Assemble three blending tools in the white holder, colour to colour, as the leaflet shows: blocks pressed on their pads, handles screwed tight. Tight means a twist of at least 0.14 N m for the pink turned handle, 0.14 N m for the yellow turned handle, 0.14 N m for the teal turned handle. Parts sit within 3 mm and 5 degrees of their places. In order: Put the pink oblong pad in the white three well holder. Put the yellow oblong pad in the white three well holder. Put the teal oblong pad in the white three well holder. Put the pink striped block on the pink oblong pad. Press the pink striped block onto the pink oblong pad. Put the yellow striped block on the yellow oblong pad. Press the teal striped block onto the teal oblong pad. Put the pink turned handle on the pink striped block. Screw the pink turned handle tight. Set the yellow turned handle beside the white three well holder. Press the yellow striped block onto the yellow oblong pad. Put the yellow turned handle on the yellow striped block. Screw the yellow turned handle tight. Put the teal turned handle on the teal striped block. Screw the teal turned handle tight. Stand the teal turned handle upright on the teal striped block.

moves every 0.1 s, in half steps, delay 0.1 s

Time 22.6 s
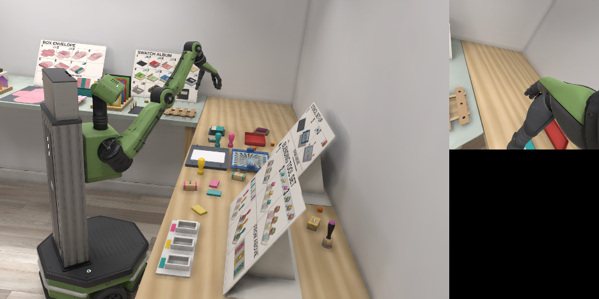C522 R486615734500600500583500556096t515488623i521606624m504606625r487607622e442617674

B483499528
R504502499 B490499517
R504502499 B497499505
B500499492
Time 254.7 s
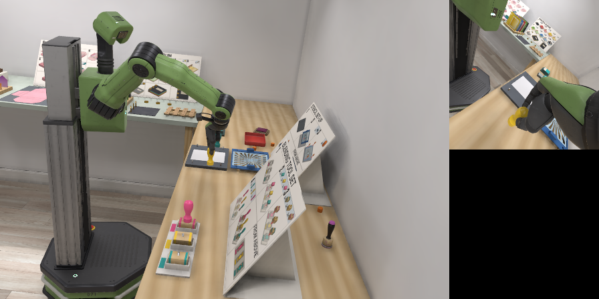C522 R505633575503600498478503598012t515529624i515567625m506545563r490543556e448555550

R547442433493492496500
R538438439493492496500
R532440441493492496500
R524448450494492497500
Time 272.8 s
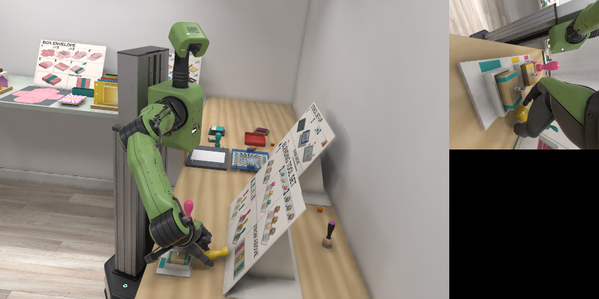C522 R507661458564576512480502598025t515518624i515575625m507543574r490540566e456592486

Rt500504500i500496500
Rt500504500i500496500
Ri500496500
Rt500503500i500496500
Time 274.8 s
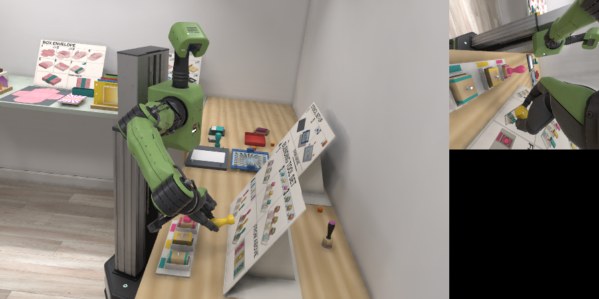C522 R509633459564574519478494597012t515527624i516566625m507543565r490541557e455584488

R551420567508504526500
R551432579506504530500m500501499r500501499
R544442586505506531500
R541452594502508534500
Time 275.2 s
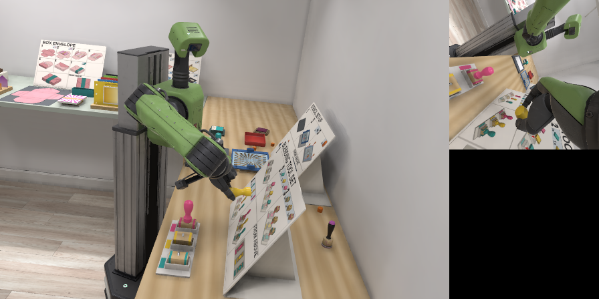C522 R519617473549585521483486597013t515527624i516566625m507545563r490542556e458571492

R533462601501510535500
R522472601501512535500
R511480592499512531500
R504486571498510524500
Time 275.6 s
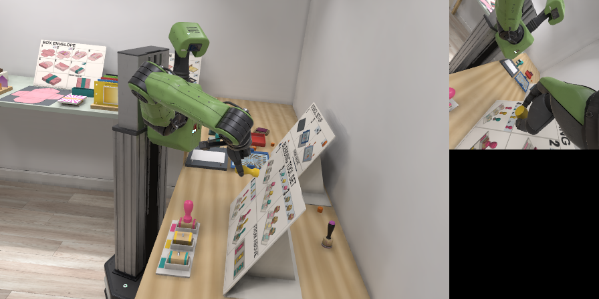C522 R524610494527595518494483598013t515527624i516566625m507545563r490543556e459559499

R500492550498506516500
R499498525500504508500
hold
hold
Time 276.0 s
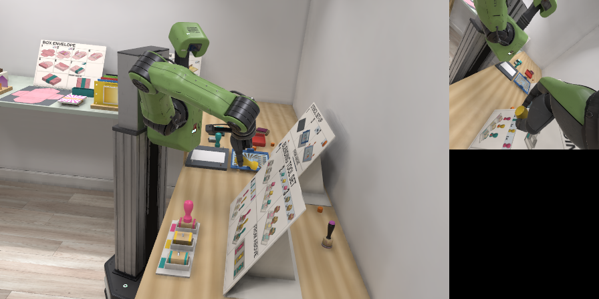C522 R524609502517597516500484599013t515527624i516566625m507545563r490543556e458553504

hold
hold
hold
B495500504
B483500515
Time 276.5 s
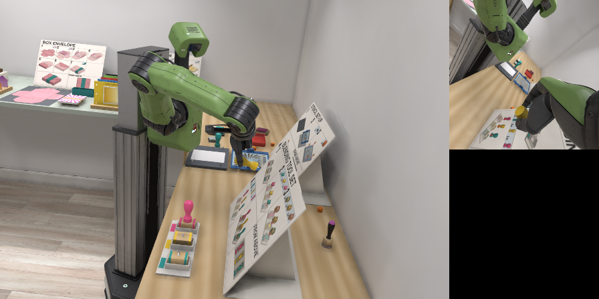C522 R524609502518597516500484599013t515527624i516566625m507545563r490543556e458553503

B470499531
B463498544
B467498541
B481499526
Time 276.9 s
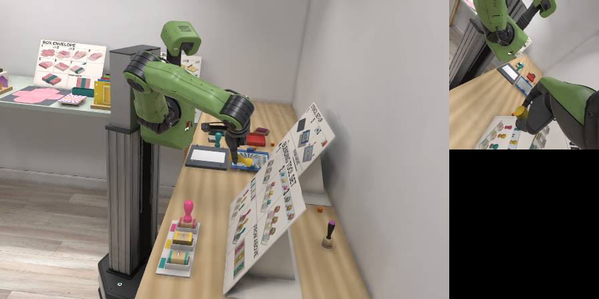C522 R519609509517597517495484599013t515527624i516566625m507545563r490543556e454553507

hold
hold
hold
hold
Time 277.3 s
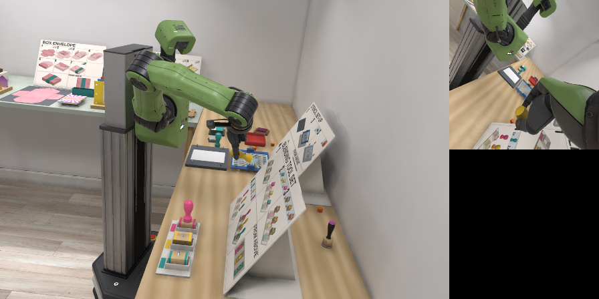C522 R521609514516597518490484598013t515527624i516566625m507545563r490543556e455553509

hold
hold
hold
hold
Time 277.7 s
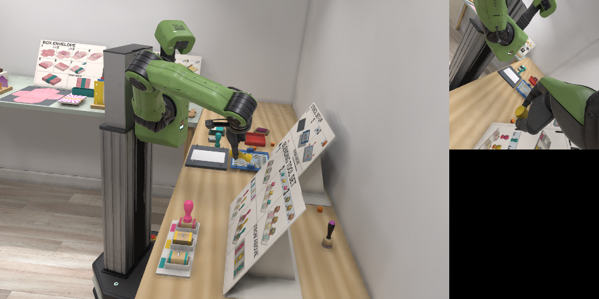C522 R520609514516597518491484598013t515527624i516566625m507545563r490543556e455553509

hold
R499508504501504504500
R498518507504510510500
R497528508507518519500
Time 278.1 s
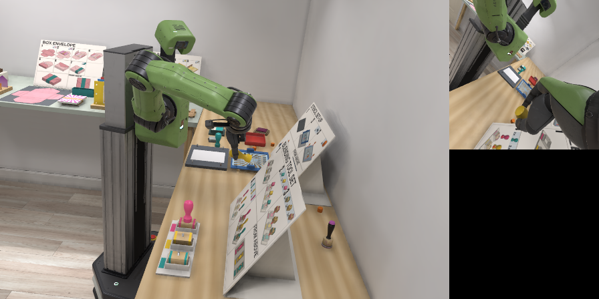C522 R520609514515597518492483598013t515527624i516566625m507545563r490543556e454553509

R494534508508522526500
R493538510509524527500
R493538510511524529500
R493536513511526529500
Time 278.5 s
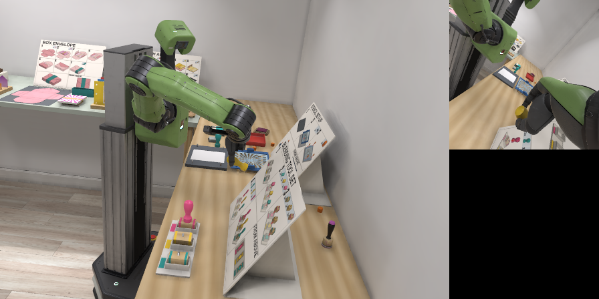C522 R518617517500597523512477597013t515527624i516566625m507545563r490543556e455558506

R491534514509526530500
R490534515509524530500
R491534514509524530500
R491532517509524530500
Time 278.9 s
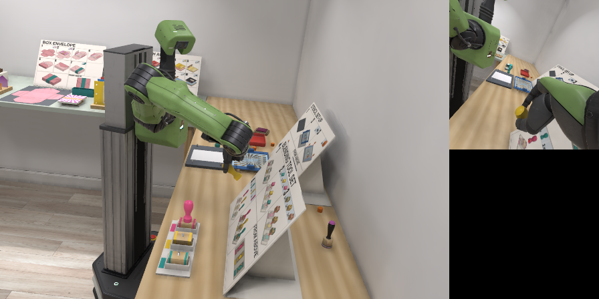C522 R516623519486594530532475592013t515527624i516566625m507545563r490543556e455561503

R490530518509524530500
R491528517509524530500e497522489
R491528517511522531500e500516486
R491528517511522531500
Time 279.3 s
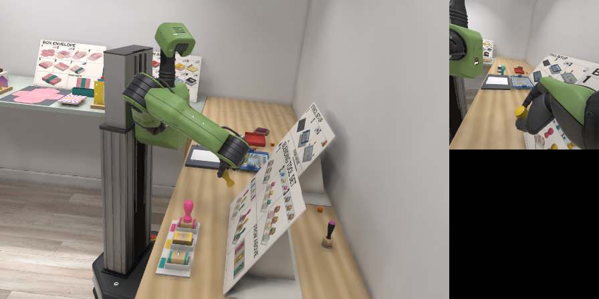C522 R514630523472587541552478583013t515527624i516566625m507545563r490543556e454567501

R491534520511522531500
R493528518511522531500
R491526517511522531500
R491524520509520530500
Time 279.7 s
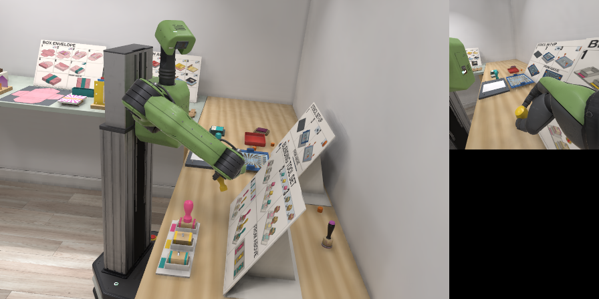C522 R511636527460575552569486571013t515527624i516566625m507545563r490543556e455571498

R494522520508520528500t502512498r500501500
R495518518508518526500
R494514514507514521500
R496512510505510514500
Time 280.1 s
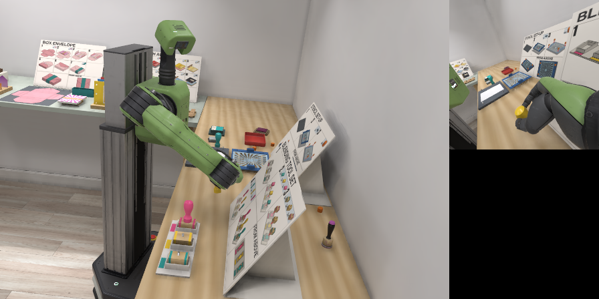C522 R509640532454562563580498560013t516527624i516566625m507545563r490543556e454575496

R497508508504506510500
R499504504
hold
R500500500500500500500
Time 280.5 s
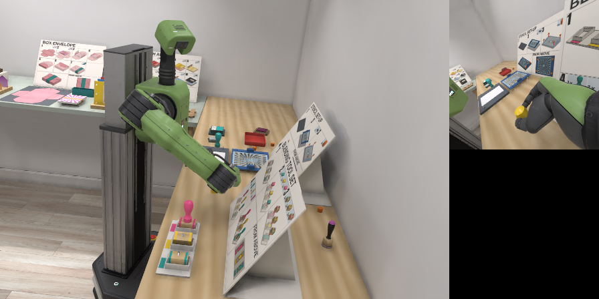C522 R508641534452556568583503556013t516527624i516566625m507545563r490544556e453577496

hold
R499500501
R493506510503500500500
R487514521507498502500
R482516528507496502500
R482516528507496502500
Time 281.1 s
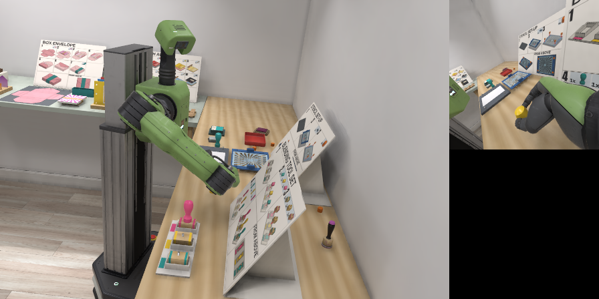C522 R507643536452554569582502557013t516527624i516566625m507545563r490544556e453578495

R484518524507498502500
R487520518
R493522510503502503500
R496522504499502504500
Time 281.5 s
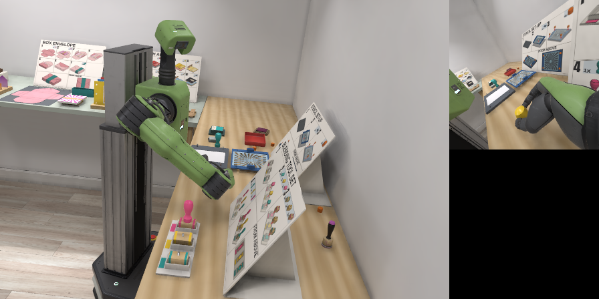C522 R504646541450551570581500558013t516527624i516566625m507545563r490544556e452581494

R499514501
hold
hold
hold
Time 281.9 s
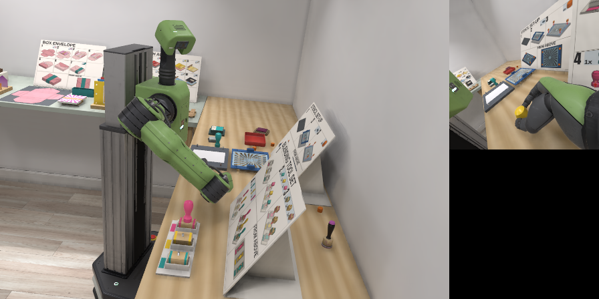C522 R503649541449550570582502558013t516527624i516566625m507545563r490544556e453582494

hold
R501504501499502501500
R501506501
R500508500499502501500
R500506500
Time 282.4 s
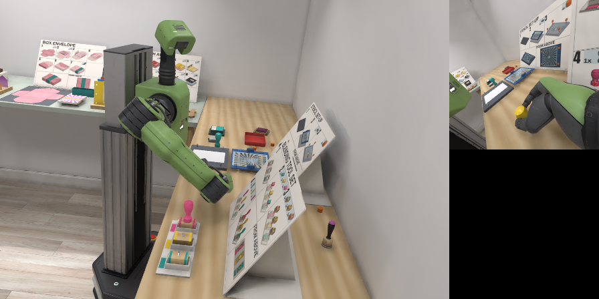C522 R503650541450550570582503557013t516527624i516566625m507545563r490544556e453582494

R500506500499502501500
R499506501
R499508501499502501500
R499506501
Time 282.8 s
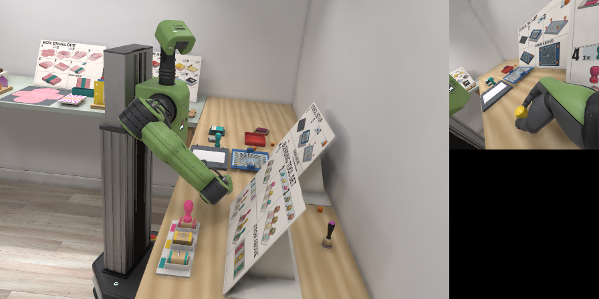C522 R503652541450550571583504556013t516527624i516566625m507545563r490544556e454582494

R500500500500500500500t500512496
hold
hold
hold
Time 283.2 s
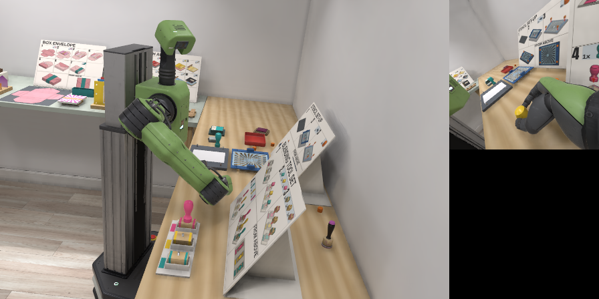C522 R503652541450550571583504556013t516528624i516566625m507545563r490544556e454582494

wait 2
R501500501t500511497
Rt500505499i500495499
R503500500499500501500t500499500i500501500
Rt500498500i500502500
Rt500497500i500503500
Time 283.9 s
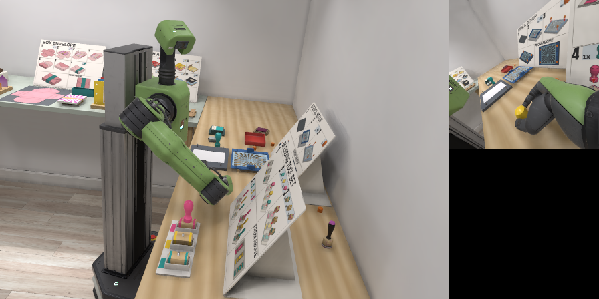C522 R503652541450550570583505556015t516526624i515567625m507545563r490544556e454582494

R501500499t500497500i500504500
R503498497499500499500t500494500i500507500m500499503r500499503
R506492494m500498507r500497506
R509484489499500499500t500496500m500498507r500497506
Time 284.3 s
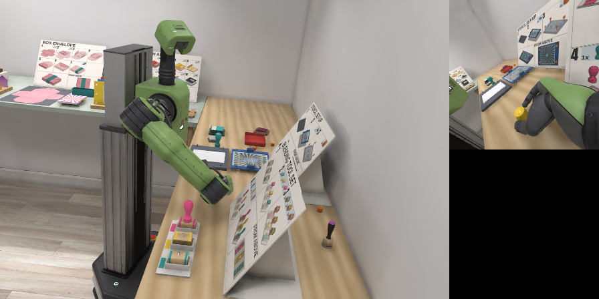C522 R504652541450551570583505556022t516522624i515573625m507544564r490543557e454582494

R513476482497500497500m500499507r500498506
R515472478494500497500t500498500i500501500m499500505r500500504
R516472479494500497500r500500503
R514474483494500497500m500501502r500500502
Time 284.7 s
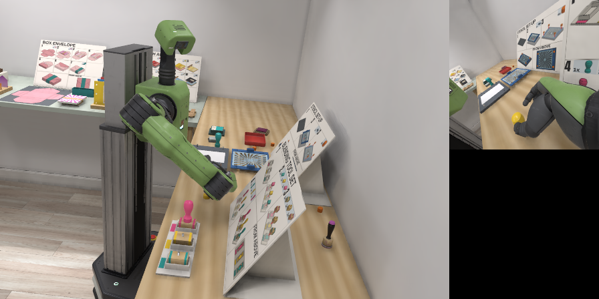C522 R507647537451554569583505555025t515519624i515575625m506543573r490540564e454579495

R510480487
R506486492499500499500
hold
R501498499
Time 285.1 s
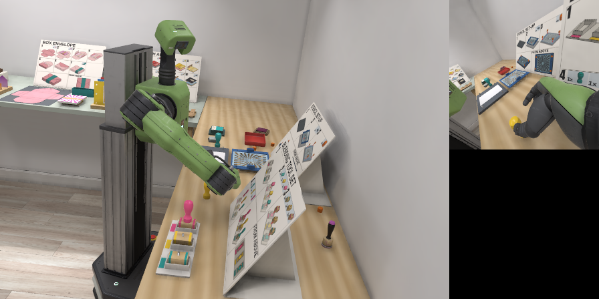C522 R509643534452556567583505555027t515518624i515576625m507544574r490540566e454577496

hold
R500500500500500500500
R501498501
R500488503501500501500
R500474500
R509464489497498494500
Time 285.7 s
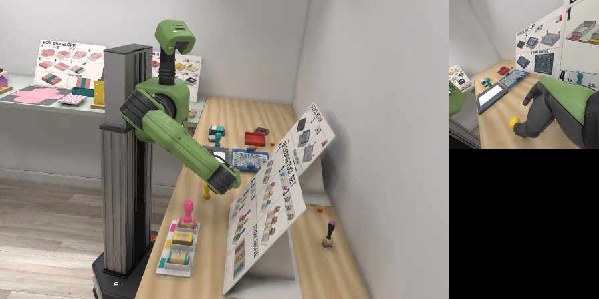C522 R509642534452556568583505555027t515518624i515576625m507544574r490540566e454577496

R516458476492496486500
R522452465486494480500
R525452462483494477500
R522460468485496481500
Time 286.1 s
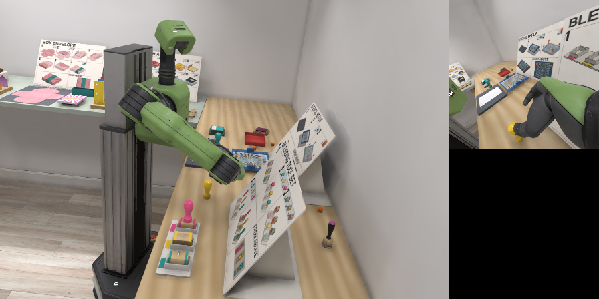C522 R512633528456565562582500558027t515518624i515576625m507544574r490540566e453570498

R513472476490498487500
R507486487496498493500
R501496496
hold
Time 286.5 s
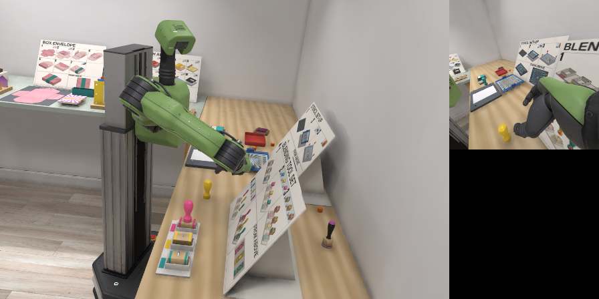C522 R515628524461572557581497559027t515518624i515576625m507544574r490540566e453568499

hold
hold
B499500500
B494500504
B484500511
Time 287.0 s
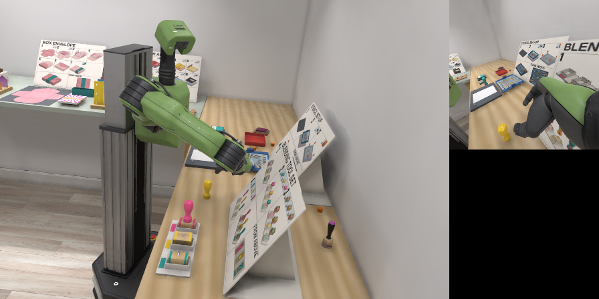C522 R515628524461572557580496559027t515518624i515576625m507544574r490540566e453568499

B472500518
B460500521
B450499527
B442499534
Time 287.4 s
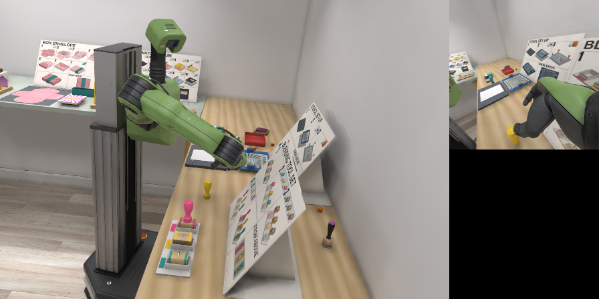C522 R508628535456572553575497566027t515518624i515576625m507544574r490540566e448568504

B437499539
B434499542
B433498546
R501500501 B434498545
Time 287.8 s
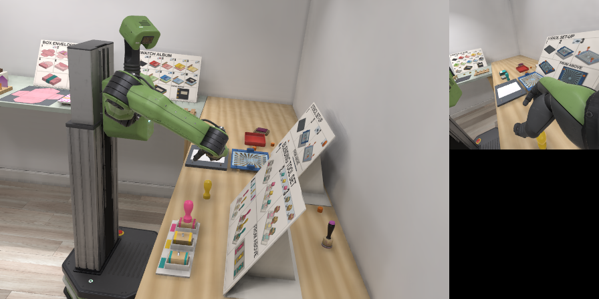C522 R491628549450572547566496575027t515518624i515576625m507544574r490540566e436568511

B437499543
B443499539
R500500500500500500500 B451499536
B460500530
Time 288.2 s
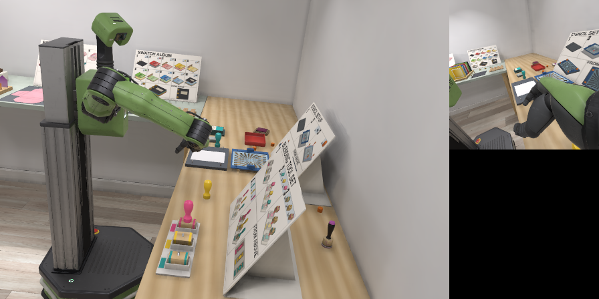C522 R477628560445572542557496582027t515518624i515576625m507544574r490540566e427568515

B471500521
B483500513
R503500497
hold
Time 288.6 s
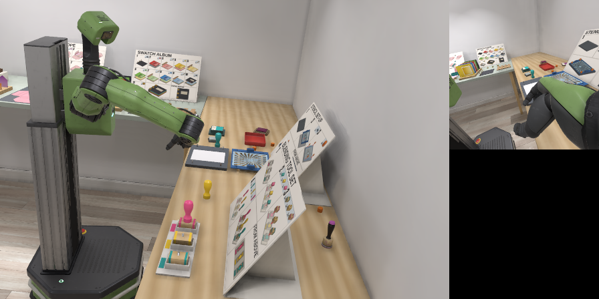C522 R469628564443572539553496585027t515518624i515576625m507544574r490540566e421568518

hold
hold
hold
R507504496497500494500 B500500500
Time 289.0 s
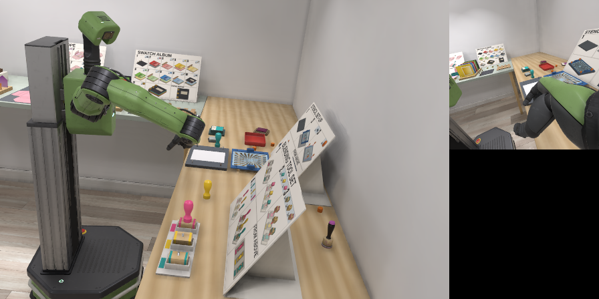C522 R470628564443572539553497585027t515518624i515576625m507544574r490540566e421568518

R520510489495500489500
R531516481492498480500
R541518477489496474500
R549522473486496469500
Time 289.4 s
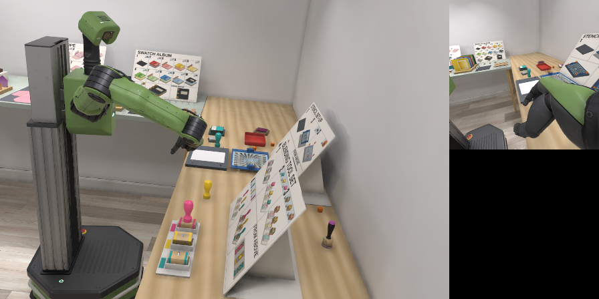C522 R475631561450579535552495585027t515518624i515576625m507544574r490540566e423568519

R552524470485494467500
R552520470484492469500
R550516471482492470500
R550516471482492470500
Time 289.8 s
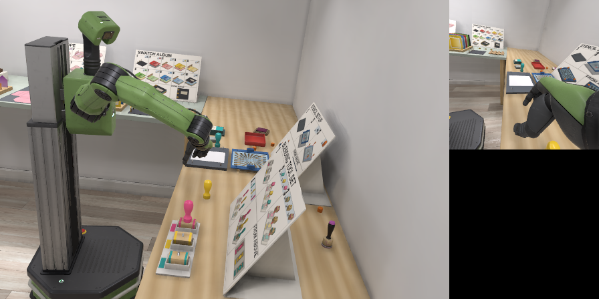C522 R486636554468592524547493588027t515518624i515576625m507544574r490540566e427566522

R549516470482490470500
R546514467482490473500
R543512470482490476500
R539508474483492480500
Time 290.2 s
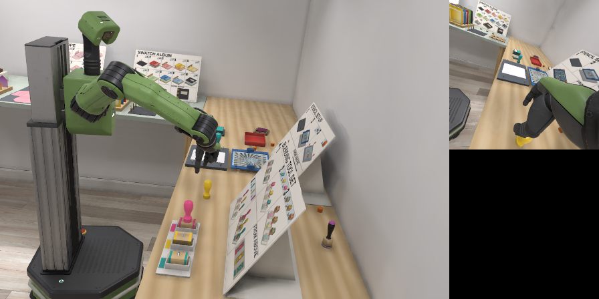C522 R497639547487599511539495592027t515518624i515576625m507544574r490540566e431566525

R530504479486492483500
R522502485490494487500
R514502489495496491500
R509502495496498496500
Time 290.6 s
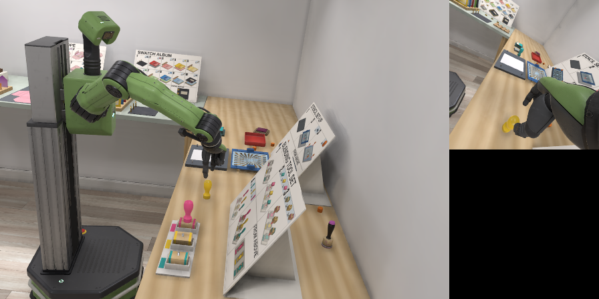C522 R503640542498600501534499594027t515518624i515576625m507544574r490540566e434565527

hold
hold
R500498500
R499500499
R497504500
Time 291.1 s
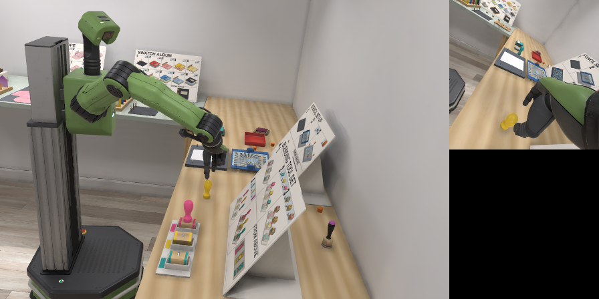C522 R504640542499600500533500594027t515518624i515576625m507544574r490540566e434565528

R496510499500498500500
R496518499500496500500
R493524498500496500500
R494528500500496500500
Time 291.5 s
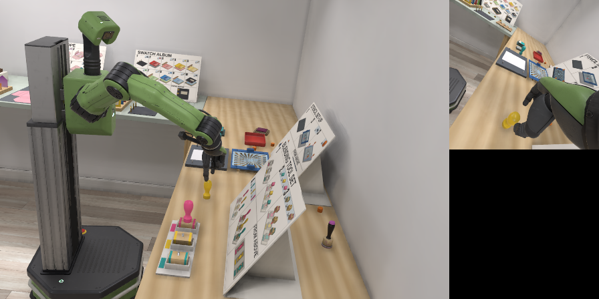C522 R503644541499600501531500595027t515518624i515576625m507544574r490540566e434567527

R494528500499498499500
R496526501499498499500
R497520503499498499500
R500514503
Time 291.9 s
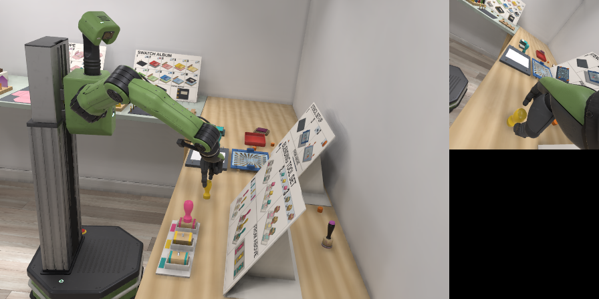C522 R502649541499600500530500596027t515518624i515576625m507544574r490540566e435569526

R499510501
R499506501500502500500
hold
hold
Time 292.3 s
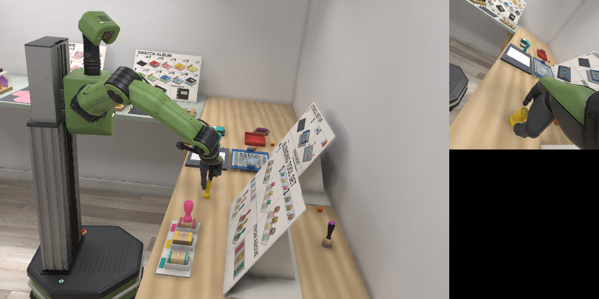C522 R502651542499600500530500595027t515518624i515576625m507544574r490540566e435569526

hold
R500500500t500504500i500496500
hold
Ri500496500
Rt499504500i499496500
Ri499496500
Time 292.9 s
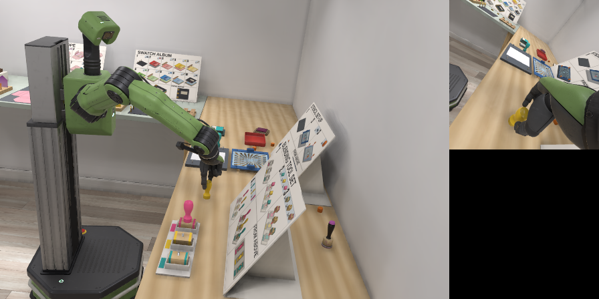C522 R502651541500600500530500595021t516521624i515572625m507544574r490540566e435569526

Ri500496500
Rt500503500i500495500
Rt500503500i500495500
Rt500503500i500495500
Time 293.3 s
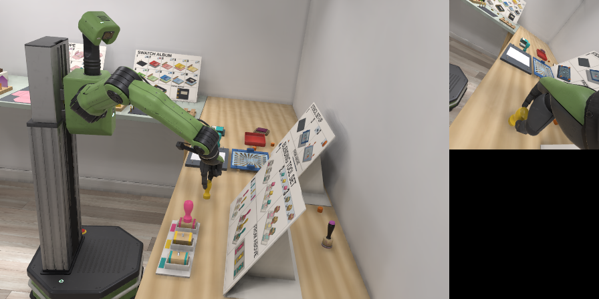C522 R502651541500600500530500595016t515524624i515567625m507544574r490540566e435569526

Rt500501500i500498499
Rt501506499i501493498m500500499r500500499
Rt501511498i502489497m500500497r500500497
Rt501513497i502488497
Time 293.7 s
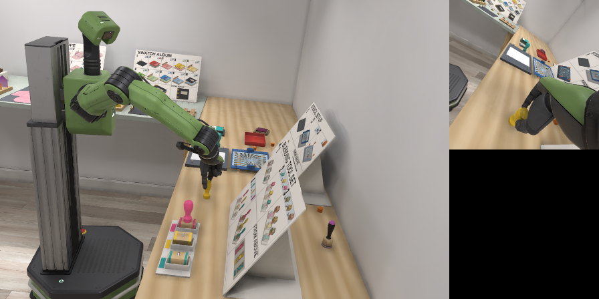C522 R502651541500600500530500595015t515525624i515565625m507544574r490540566e435569526

Rt501514497i502488497m500500497r500500497
Rm500500497r500500497
Rm500500497
Rm500500497r500500497
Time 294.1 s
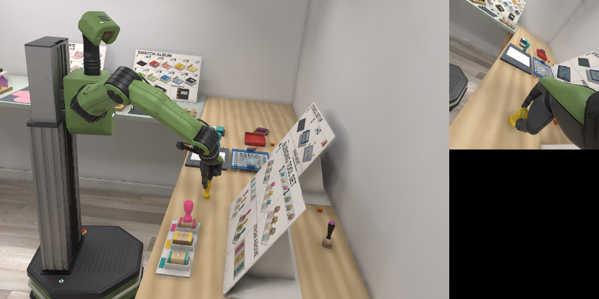C522 R502651541500600500530500595013t515526624i515565625m507544570r490540562e435569526

R500494500
R500484500501500501500m500500497r500501497
R501468499
R504454499m500500497r500501498
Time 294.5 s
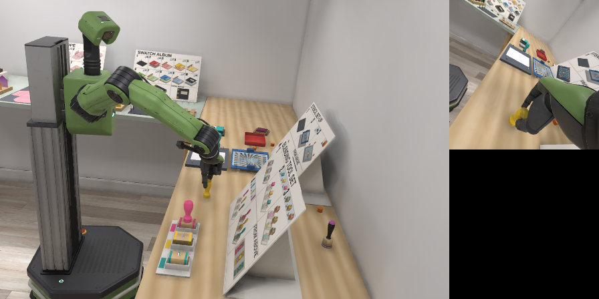C522 R502649541499600500530500595013t515526624i515565625m507544567r490541559e435569526

R513442499
R521434499494504497500m500501498r500501499
R525442501493506496500
R523458500493506496500
